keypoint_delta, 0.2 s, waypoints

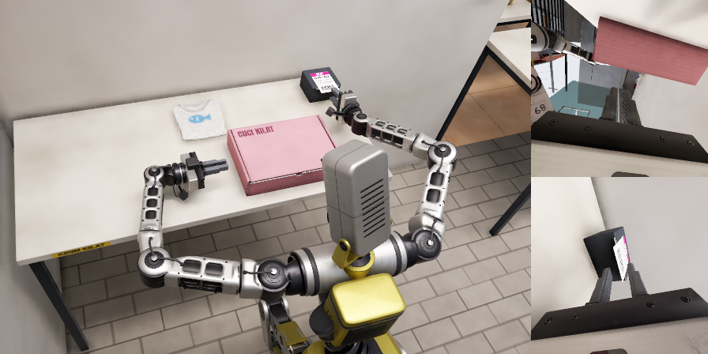R 360 1113 1335, -31 20 93, -6 -98 19, 28. L -27 1088 938, 94 1 34, -34 1 94, 10. Base. Camera 1196, 7 77 64, 100 -9 0

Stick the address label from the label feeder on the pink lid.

R497500513499507497499498500 L500500499500500502500500502 B500500500
